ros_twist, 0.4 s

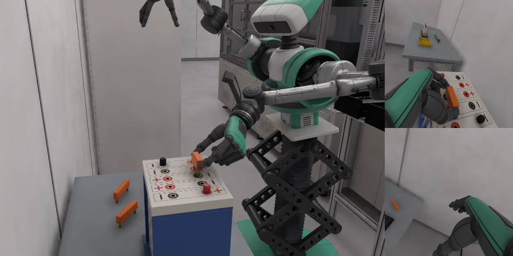R 544 -18 553, 0 0 -100, 100 0 0, 96, tips 15 -12 123, 21 106 124, 4 106 125, -13 107 122, -28 104 102. L 495 542 285, 82 7 -57, 8 -100 0, 30, tips 15 -16 124, 15 -77 125, 6 -45 63, -10 -43 56, -22 -42 51. Base. Camera 622 1217 607, -15 -93 -34, -99 15 1

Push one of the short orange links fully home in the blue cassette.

right_twist: {linear: {x: 0.000, y: 0.000, z: 0.000}, angular: {x: 0.00, y: 0.00, z: 0.00}}
right_gripper: {position: 0.096}
right_thumb: {thumb_x: 0.000, thumb_y: 0.000, thumb_z: 0.000}
right_index: {index_x: 0.000, index_y: 0.000, index_z: 0.000}
right_middle: {middle_x: 0.000, middle_y: 0.000, middle_z: 0.000}
right_ring: {ring_x: 0.000, ring_y: 0.000, ring_z: 0.000}
right_little: {little_x: 0.000, little_y: 0.000, little_z: 0.000}
left_twist: {linear: {x: 0.001, y: 0.000, z: -0.021}, angular: {x: 0.00, y: 0.00, z: 0.00}}
left_gripper: {position: 0.015}
left_thumb: {thumb_x: 0.000, thumb_y: 0.000, thumb_z: 0.000}
left_index: {index_x: 0.000, index_y: 0.000, index_z: 0.000}
left_middle: {middle_x: 0.000, middle_y: 0.000, middle_z: 0.000}
left_ring: {ring_x: 0.000, ring_y: 0.000, ring_z: 0.000}
left_little: {little_x: 0.000, little_y: 0.000, little_z: 0.000}
cmd_vel: {linear: {x: 0.000, y: 0.000}, angular: {z: 0.000}}
